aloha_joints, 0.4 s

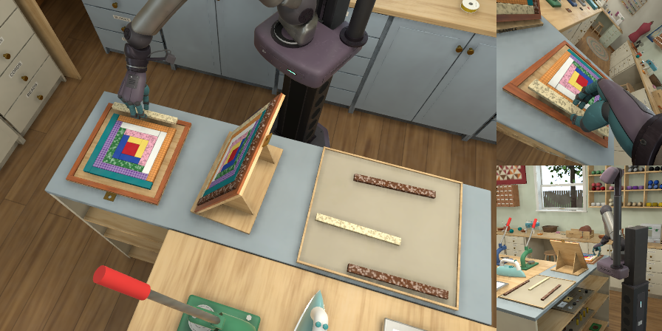R joints 18 47 -20 96 80 49 -122, 555 -183 936, 5 2 -100, 87 49 6, 17, tips 15 28 124, 24 60 125, 6 60 125, -10 42 56, -22 42 51. Torso joints 745. Base. Camera 819 525 1894, -33 -31 -89, -70 72 1
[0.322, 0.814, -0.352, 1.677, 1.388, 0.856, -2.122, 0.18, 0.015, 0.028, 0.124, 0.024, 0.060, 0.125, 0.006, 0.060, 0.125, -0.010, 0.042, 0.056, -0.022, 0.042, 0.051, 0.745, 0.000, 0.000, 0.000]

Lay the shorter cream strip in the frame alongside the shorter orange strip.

[0.328, 0.829, -0.348, 1.669, 1.400, 0.854, -2.137, 0.02, 0.016, 0.039, 0.122, 0.023, 0.055, 0.123, 0.006, 0.054, 0.123, -0.011, 0.042, 0.056, -0.021, 0.042, 0.051, 0.745, 0.000, 0.000, 0.000]
